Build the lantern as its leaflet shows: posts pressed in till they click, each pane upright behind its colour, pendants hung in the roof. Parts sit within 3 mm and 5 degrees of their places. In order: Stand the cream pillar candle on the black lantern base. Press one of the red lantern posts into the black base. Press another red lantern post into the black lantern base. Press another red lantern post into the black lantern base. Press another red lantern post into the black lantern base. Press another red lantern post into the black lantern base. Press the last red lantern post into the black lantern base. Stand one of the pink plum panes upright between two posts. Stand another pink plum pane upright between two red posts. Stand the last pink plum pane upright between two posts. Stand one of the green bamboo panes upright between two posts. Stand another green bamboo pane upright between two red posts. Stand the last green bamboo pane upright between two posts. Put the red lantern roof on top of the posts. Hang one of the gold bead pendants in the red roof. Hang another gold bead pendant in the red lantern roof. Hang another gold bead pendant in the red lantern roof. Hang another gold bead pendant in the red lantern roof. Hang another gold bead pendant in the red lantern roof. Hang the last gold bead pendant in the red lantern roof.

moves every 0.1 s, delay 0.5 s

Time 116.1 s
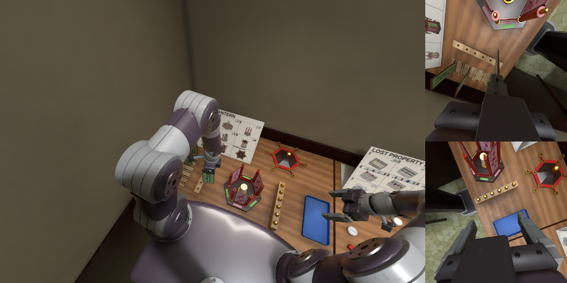C554 R614672298467591524558500582092e596565264 L499692339490599502494501400003e493569319

Re500499500 L539500460498485499500e522504476
L544499467499484499500
L548499474499484499500
L552499482499484499500
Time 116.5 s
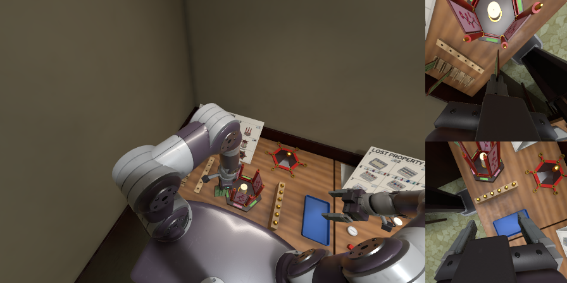C554 R614672298467591524558500582092e596565264 L513692322490600500514502401003e501569310

L552501491499485498500
L547505503499485498500
L539508513499486499500
L525510520500490499500
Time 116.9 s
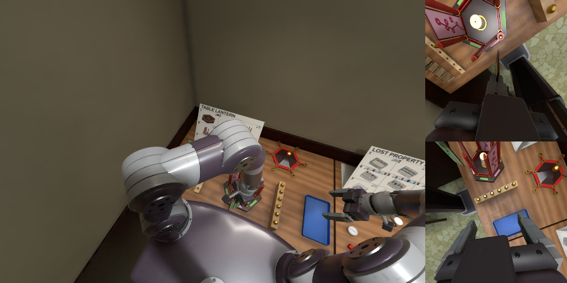C554 R614671298467591524558499582092e596564264 L531691307490600498535502406003e510569299

L512511522500495499500
L505513523
L502514522
L501512519501500499500
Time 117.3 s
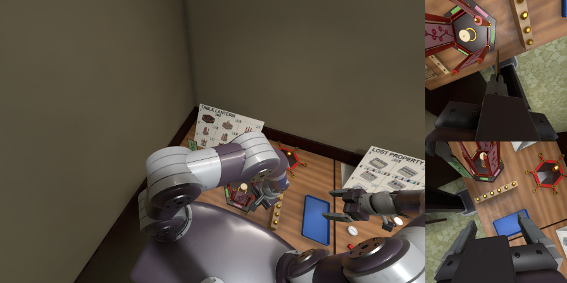C554 R614671298467591524558499582092e595564264 L553693307491599495557501418003e522577298

L500509514
L499504507
L499501502
hold
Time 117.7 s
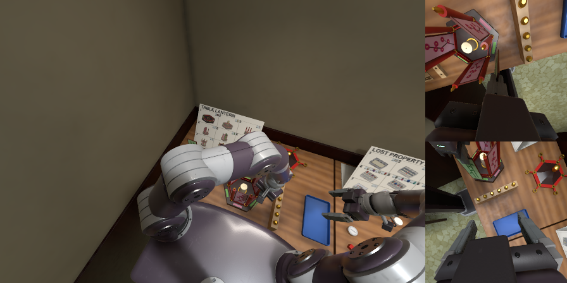C554 R614671298467591524558499582092e595564264 L557698315492599494561500420003e525583302

hold
hold
hold
L498499500
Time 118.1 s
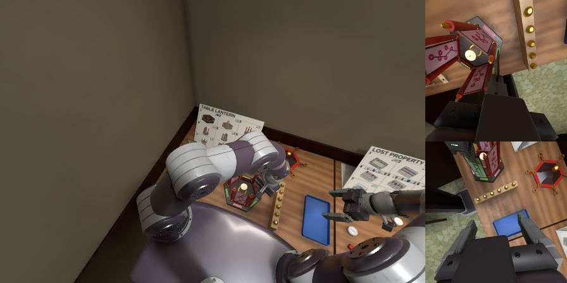C554 R614671298467591524558500582092e595564264 L557701320493600495561500420003e525587306

hold
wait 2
L496499504500500500509
L494500508
L495502508
